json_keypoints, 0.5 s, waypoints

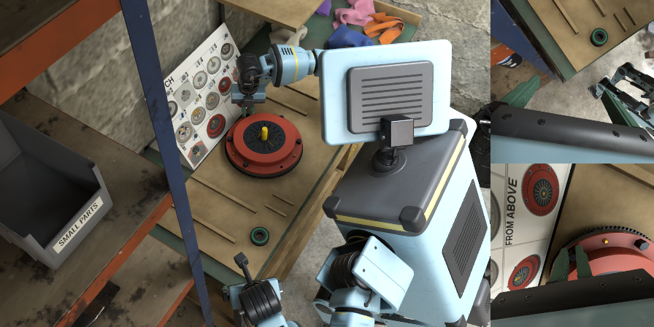R 641 -139 71, 0 0 -100, -83 -56 0, 14. L 288 398 154, 33 -35 -88, -72 -70 0, 110. Base. Camera 89 724 1237, 31 -48 -82, -84 -55 0
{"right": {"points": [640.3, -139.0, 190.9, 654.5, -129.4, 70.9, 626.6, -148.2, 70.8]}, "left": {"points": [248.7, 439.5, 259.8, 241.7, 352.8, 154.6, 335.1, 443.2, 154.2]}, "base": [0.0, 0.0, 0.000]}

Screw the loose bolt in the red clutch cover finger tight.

{"right": {"points": [640.7, -138.8, 190.8, 661.8, -126.3, 70.9, 619.9, -151.0, 70.8]}, "left": {"points": [248.8, 439.8, 259.6, 241.8, 353.1, 154.4, 335.3, 443.5, 154.0]}, "base": [0.0, 0.1, 0.000]}
